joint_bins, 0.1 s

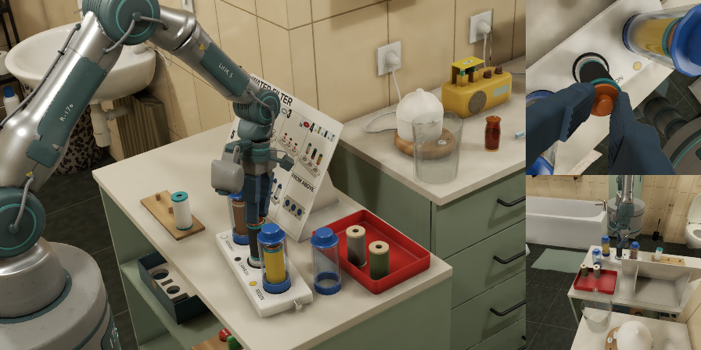R joints -29 41 101 -7 51 -107, 479 223 934, -16 -20 -97, -60 -75 26, 20. Torso joints 245. Base. Camera 394 -1164 1838, 7 86 -50, 99 -14 -10

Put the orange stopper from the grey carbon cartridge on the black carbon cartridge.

128 123 130 129 130 127 149 128 128 128 128
